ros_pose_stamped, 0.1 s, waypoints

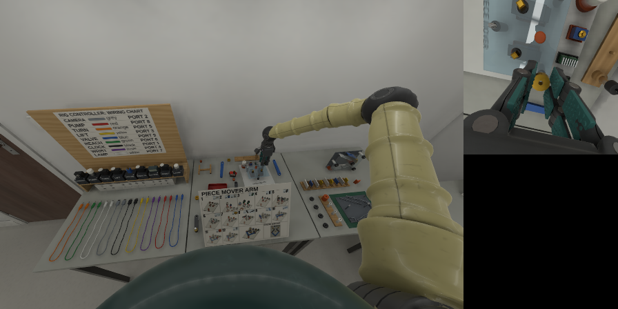R 807 -284 88, 0 0 -100, 100 3 0, 22. Base. Head -5 45. Camera 131 -8 853, 70 -6 -71, -9 -100 0
pose: {position: {x: 0.8066, y: -0.2836, z: 0.0884}, orientation: {x: 0.696, y: 0.718, z: 0.002, w: 0.001}}
gripper: {position: 0.0216}
base: {forward: 0.0000, left: 0.0000, turn_left: 0.000}
head: {pan: -0.089, tilt: 0.785}

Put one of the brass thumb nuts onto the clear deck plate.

pose: {position: {x: 0.8069, y: -0.2839, z: 0.0885}, orientation: {x: 0.697, y: 0.717, z: 0.003, w: 0.002}}
gripper: {position: 0.0000}
head: {pan: -0.089, tilt: 0.779}
